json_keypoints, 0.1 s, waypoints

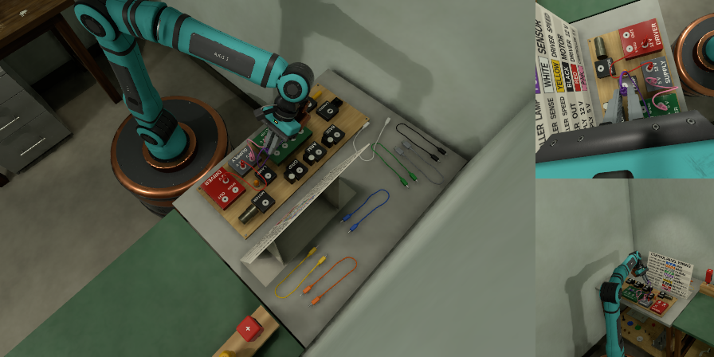R 601 255 155, 9 -49 -87, -98 -17 0, 11. Camera 1059 23 1019, -39 18 -90, 55 84 -7
{"arm": {"points": [590.4, 314.3, 259.0, 616.2, 258.2, 155.0, 585.9, 252.8, 154.9]}}

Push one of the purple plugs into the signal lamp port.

{"arm": {"points": [577.1, 310.0, 199.9, 613.2, 245.3, 104.9, 594.6, 237.9, 105.0]}}
